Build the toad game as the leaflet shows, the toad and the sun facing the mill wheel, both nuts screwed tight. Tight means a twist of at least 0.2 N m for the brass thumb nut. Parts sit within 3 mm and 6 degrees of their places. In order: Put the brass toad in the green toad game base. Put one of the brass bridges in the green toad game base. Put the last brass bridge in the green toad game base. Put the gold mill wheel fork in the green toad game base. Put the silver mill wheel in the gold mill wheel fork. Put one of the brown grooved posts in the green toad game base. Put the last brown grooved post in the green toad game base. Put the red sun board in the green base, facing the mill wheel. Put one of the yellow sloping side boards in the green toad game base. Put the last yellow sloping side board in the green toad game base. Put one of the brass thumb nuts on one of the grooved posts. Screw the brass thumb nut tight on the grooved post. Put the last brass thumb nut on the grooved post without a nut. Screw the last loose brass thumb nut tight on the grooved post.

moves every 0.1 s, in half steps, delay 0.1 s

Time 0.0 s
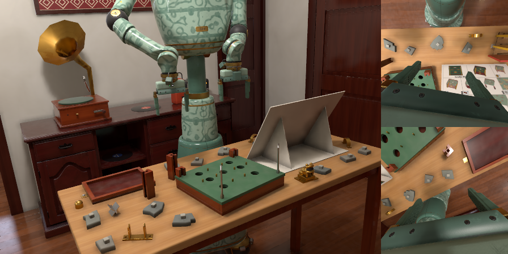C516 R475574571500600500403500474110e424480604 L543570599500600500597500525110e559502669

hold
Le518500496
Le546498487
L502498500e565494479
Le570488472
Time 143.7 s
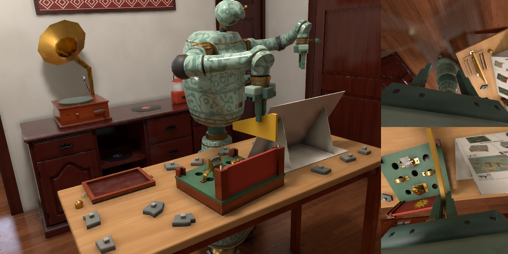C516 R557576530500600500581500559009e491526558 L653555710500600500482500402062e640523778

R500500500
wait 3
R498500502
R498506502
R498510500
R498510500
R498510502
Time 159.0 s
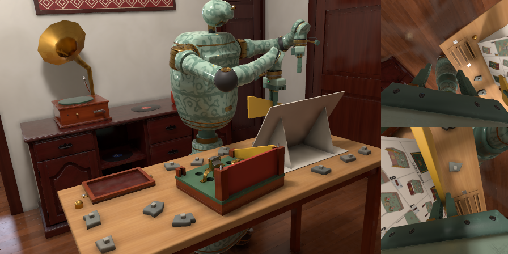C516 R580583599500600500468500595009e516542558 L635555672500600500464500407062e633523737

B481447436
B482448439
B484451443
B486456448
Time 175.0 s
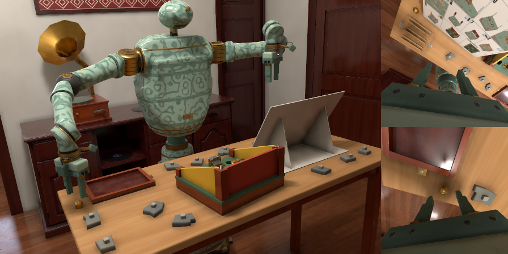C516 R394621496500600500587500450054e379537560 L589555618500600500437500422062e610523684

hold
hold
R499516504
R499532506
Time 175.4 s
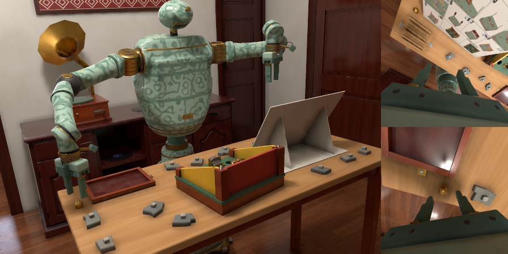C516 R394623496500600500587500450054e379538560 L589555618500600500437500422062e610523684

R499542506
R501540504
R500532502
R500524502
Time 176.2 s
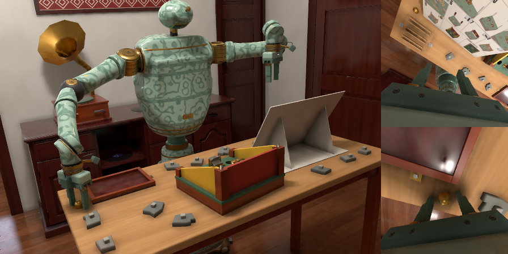C516 R394632497500600500587500450054e382543559 L589555618500600500437500422062e610523684

hold
R500498500500500500460
R500498500500500500460
R500498502500500500460
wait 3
R500500500500500500466
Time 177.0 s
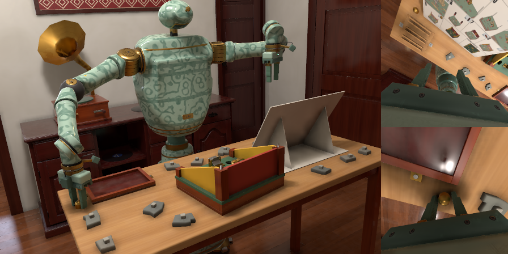C516 R394632497500600500587500450026e382542559 L589555618500600500437500422062e610523684

hold
R500486500
R500464500
R498434500
R500408500
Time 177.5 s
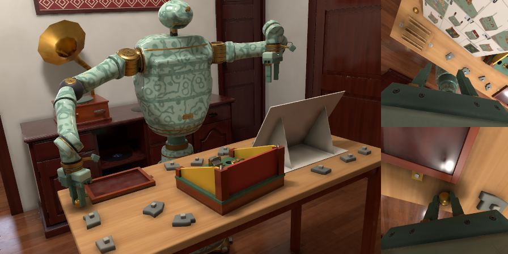C516 R394627497500600500587500450026e379539560 L589555618500600500437500422062e610523684

R500394500
R504388499
R507388496
R515388495
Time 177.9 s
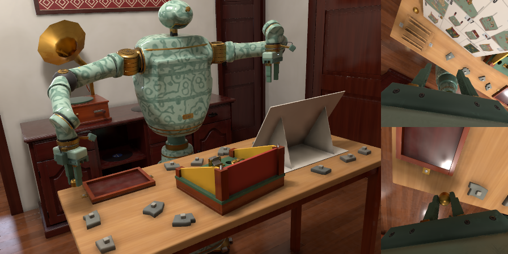C516 R395605497500600499587500450026e374531564 L589555618500600500437500422062e610523684

R524390490
R532396489e513470485
R534412488e518474481
R528434489
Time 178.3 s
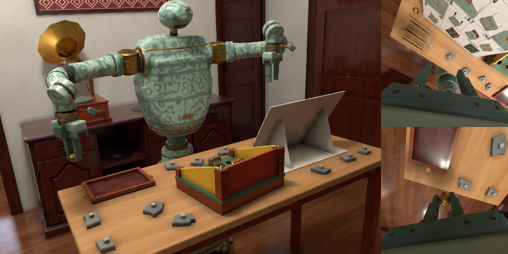C516 R400584495500600500587500450026e375526562 L589555618500600500437500422062e610523684

R519460494
R510480498
hold
hold
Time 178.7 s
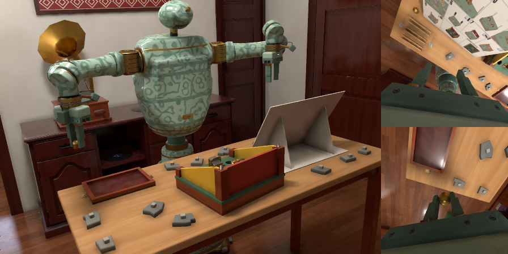C516 R403576493500600500587500450026e377525560 L589555618500600500437500422062e610523684

hold
B501500503
B503501513
B506503528
B510505542
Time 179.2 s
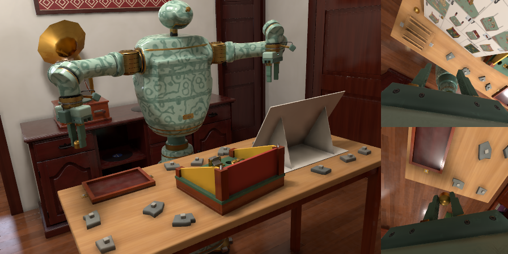C516 R408576491500600500588500453026e382525556 L591555621500600500439500421062e611523688

B513506555
B515507565
B516508571
B516508574
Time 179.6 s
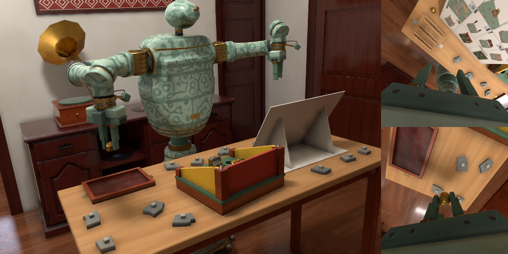C516 R449577478500600500595500470026e408525538 L603555640500600500455500411062e610523709

B517508576
B516508572
B515508566
B513507557
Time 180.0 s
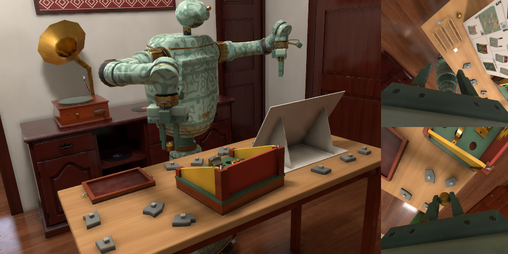C516 R490577474500600500599500489026e443525523 L611555662500600500473500404062e603523733

B510505544
B507503530
R496500499 B504501516
hold
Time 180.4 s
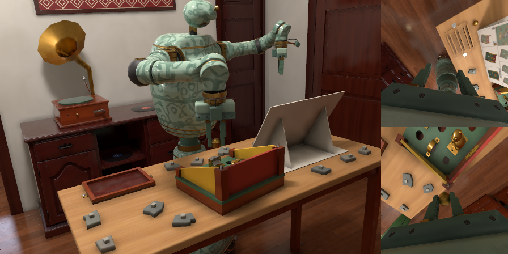C516 R515576475500600500600500500026e459525519 L614555676500600500484500401062e599523744

hold
hold
hold
hold
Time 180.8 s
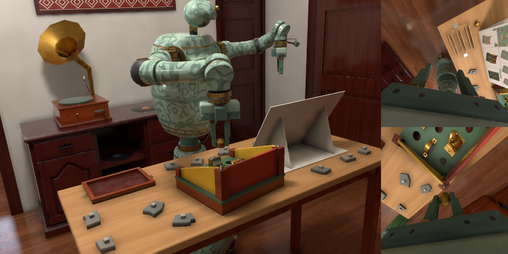C516 R516576475500600500600500501026e459525519 L614555676500600500485500401062e599523743

hold
R498502500500490500500
R498504502500476500500
R498508502500462500500
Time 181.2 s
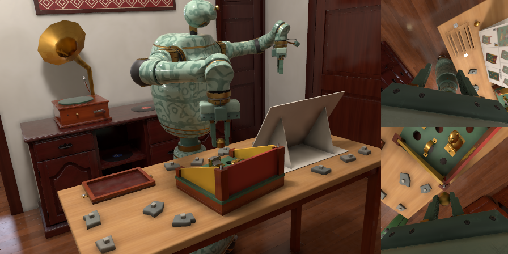C516 R516577475500600500600500509026e459525519 L614555676500600500485500401062e599523743

R498512500500454500500
R498512500500450500500
R497512503500450500500
R498514502500456500500
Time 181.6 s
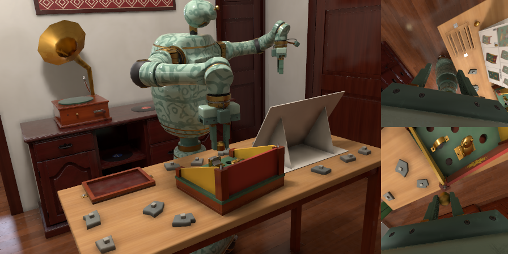C516 R515580475500600500592500538026e458526519 L614555676500600500485500401062e599523743

R498518502500466500500
R498526502500478500500
R498530500500488498500
R498520500
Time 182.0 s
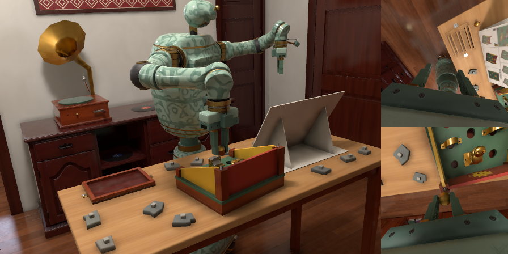C516 R515584475500600500582500558026e458528519 L614555676500600500485500401062e599523743

R498506500
hold
hold
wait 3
R500502500
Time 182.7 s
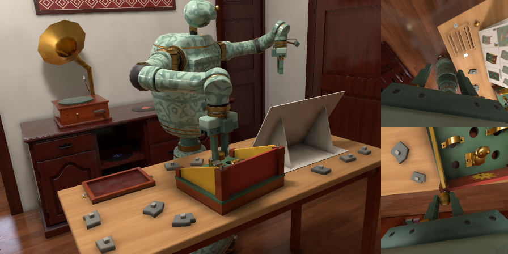C516 R515586475500600500581500558026e458528520 L614555676500600500485500401062e599523743

R500506502500500502500
R500510502
R500510502
R498510500
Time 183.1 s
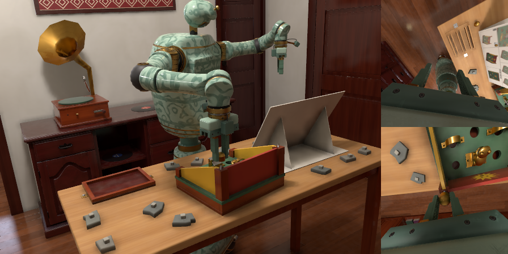C516 R515588475499600500581500558026e459529519 L614555676500600500485500401062e599523743

R498510500502500500500
R500510500
R500510502
R500510502
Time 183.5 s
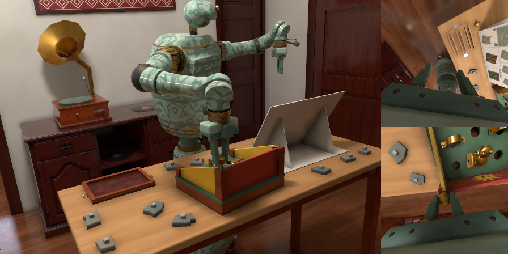C516 R515591475500600501581500558026e459530519 L614555676500600500485500401062e599523743

R498510500
R500512500
R500512500
R500510502
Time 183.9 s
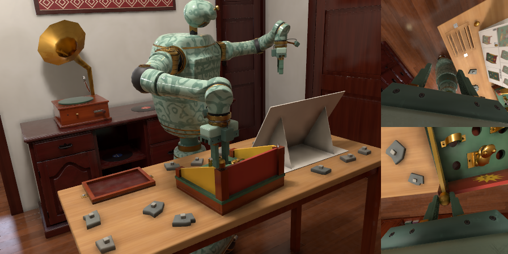C516 R515593475500600501581500558026e459530519 L614555676500600500485500401062e599523743

R500508502
R500498500
hold
hold
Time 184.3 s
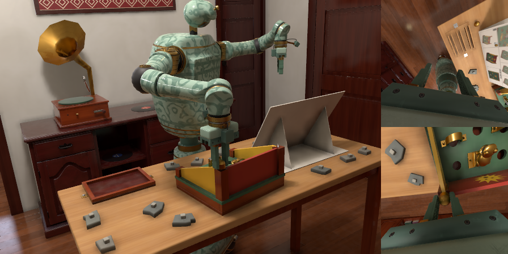C516 R515594475500600501581500558026e459530519 L614555676500600500485500401062e599523743

hold
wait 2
R500498502500500500507
hold
R500498502500512500500
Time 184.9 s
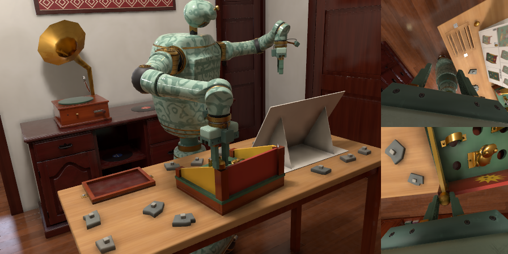C516 R515594475500600501581500558026e459530519 L614555676500600500485500401062e599523743

R500498502500554500500
R500498502498592500500
R500498502498610500500
R500498500498612500500
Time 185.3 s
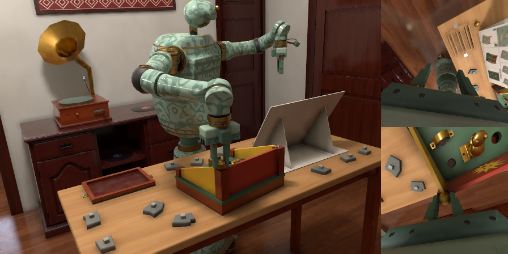C516 R515594475500600500599500517026e459530519 L614555676500600500485500401062e599523743

R500498500500610502500
R498498500500612502500
R498498500498612502500
R498498500498612502500e502490500
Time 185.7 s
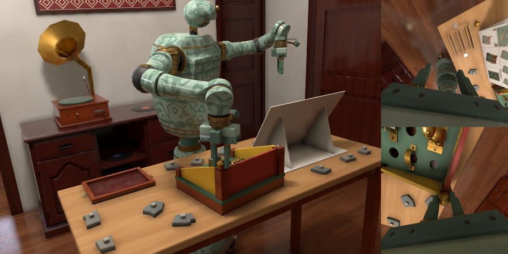C516 R516594475500600501580501440027e460530519 L614555676500600500485500401062e599523743

R498498500498612500500
R497498503498612500500
R497498503498612502500
R497498503500614502500
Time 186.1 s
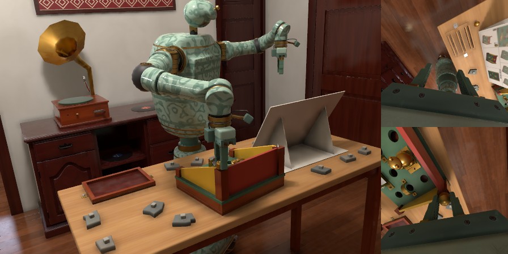C516 R516594475500600500512500401027e460528519 L614555676500600500485500401062e599523743

R497498503500612500500
R497496505498612500500
R497496505498612502500
R497496505500612502500e502490500
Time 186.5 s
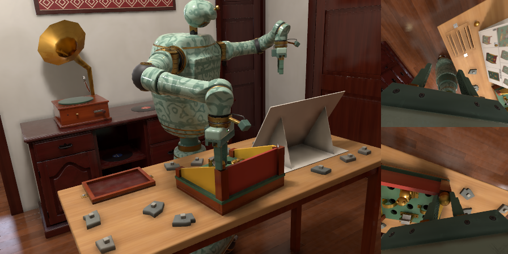C516 R516594475500600500436500423027e460528519 L614555676500600500485500401062e599523743

R497496505500612500500
R497496505500612500500
R499496506500612500500
R499496506498612500500
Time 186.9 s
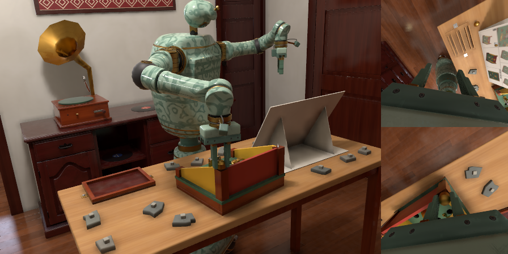C516 R515594475500600501400500495027e460527519 L614555676500600500485500401062e599523743

R499496504498610500500
R498496502500612500500
R498496502500612500500e502490500
R498496502498600500500
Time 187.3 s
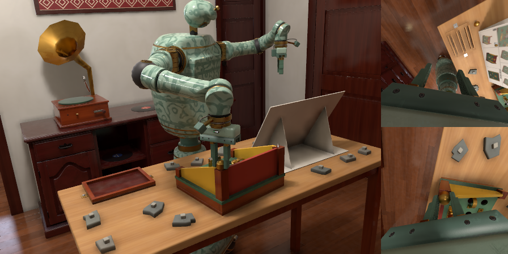C516 R515594475500600501427499569026e460526519 L614555676500600500485500401062e599523743

R498496502500560500500
hold
hold
R498498502500500500500
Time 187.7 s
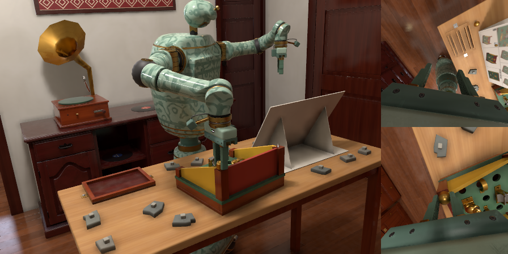C516 R516594475500600501457499590026e460525519 L614555676500600500485500401062e599523743

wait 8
R498498500500500500515
R498498500500500500509
hold
hold
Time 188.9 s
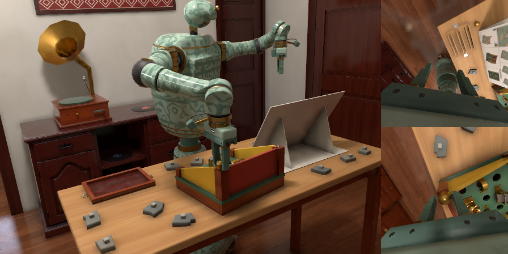C516 R515594475500600501457499590035e460525519 L614555676500600500485500401062e599523743

R500500502500482500500
R500498502500438502500
R498498502502402502500
R498498502502388500500
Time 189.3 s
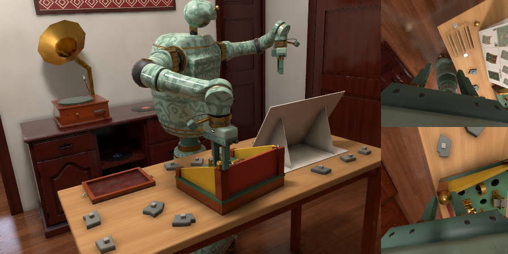C516 R515593475499600501433499574035e460526519 L614555676500600500485500401062e599523743

R498500500502386498500
R500500500502386500500
R500500500502386500500
R500498500502386500500
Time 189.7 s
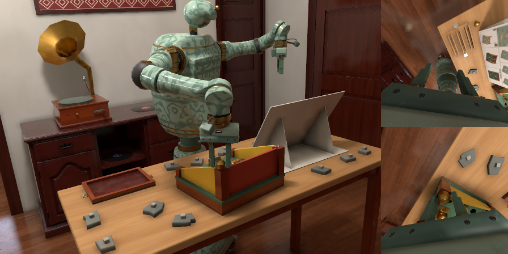C516 R515594475499600501400499500035e460527519 L614555676500600500485500401062e599523743

R498498500500388500500e498496500
R498500500500386500500
R500498500502386500500
R500500502502386500500
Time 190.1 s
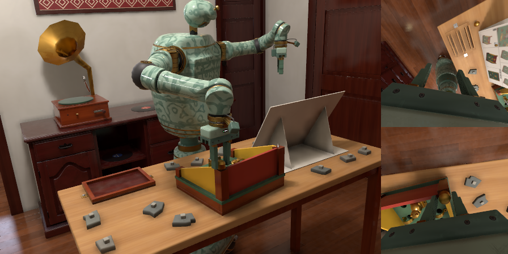C516 R515594475499600501432500426035e460528519 L614555676500600500485500401062e599523743

R500500502502386500500
R498500500502386500500
R500498500502386500500
R500498500502384498500
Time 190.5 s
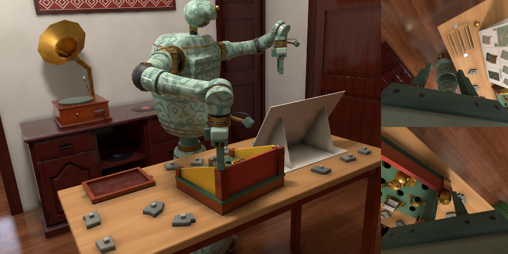C516 R515594475499600501508501400035e460529519 L614555676500600500485500401062e599523743

R498500500502386498500
R498500500500386500500e498498500
R500498500500386500500
R500498500502386500500
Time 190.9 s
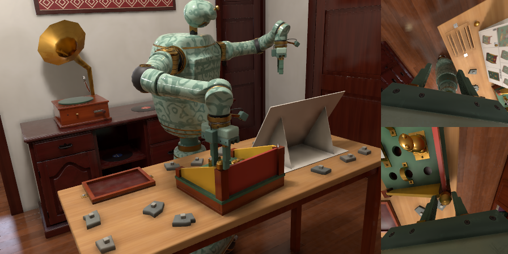C516 R515594475499600501579501439035e460529519 L614555676500600500485500401062e599523743

R500500500502386500500
R500500500502386498500
R498500500502386498500
R498498500500386498500
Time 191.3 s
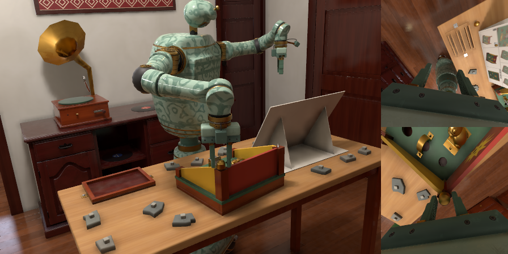C516 R515594475499600501596500528035e460531519 L614555676500600500485500401062e599523743

R498498500500386500500
R500498502502386500500e502500500
R500500502502402500500
R500500500500446498500
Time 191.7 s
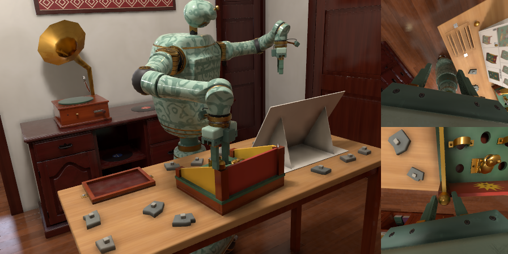C516 R515593475499600501554500584035e460531519 L614555676500600500485500401062e599523743

R498500500500482500500
hold
R500498500500502500488
hold
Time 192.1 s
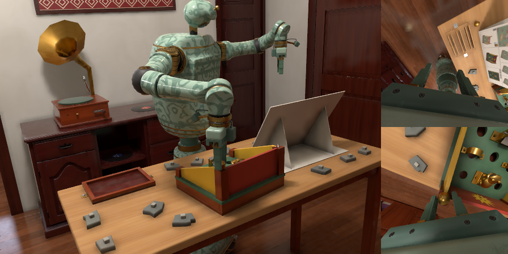C516 R515594475499600501541500591035e459532519 L614555676500600500485500401062e599523743

hold
hold
hold
hold
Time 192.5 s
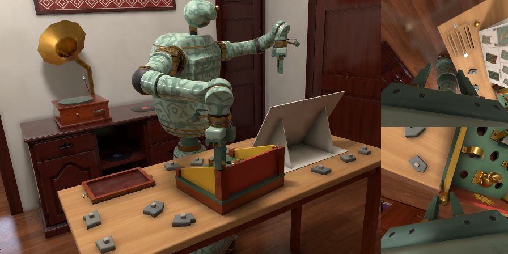C516 R515593475499600501541500591026e459532519 L614555676500600500485500401062e599523743

R500500502500516500500
R500500502500558500500
R500500502500596500500
R500500502498614500500
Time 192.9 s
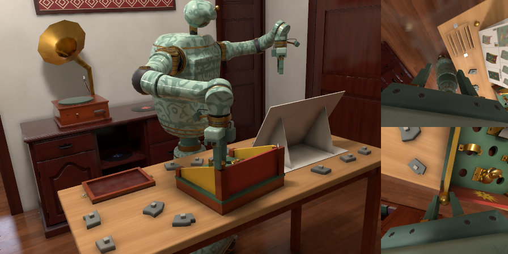C516 R515593475499600501564500577026e459531519 L614555676500600500485500401062e599523743

R500498502498616500500
R500498502498614500500
R500498502498614500500e503490497
R500498500498614502500
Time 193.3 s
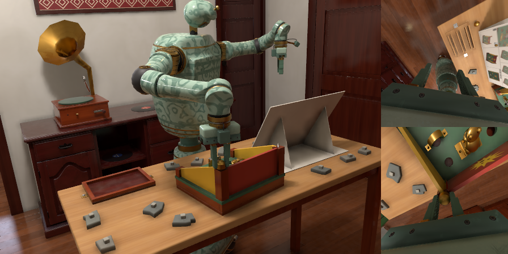C516 R515594475500600501600500504026e459530519 L614555676500600500485500401062e599523743

R500498500500614500500
R498498500498614500500
R498498500498614502500
R498498502498614502500
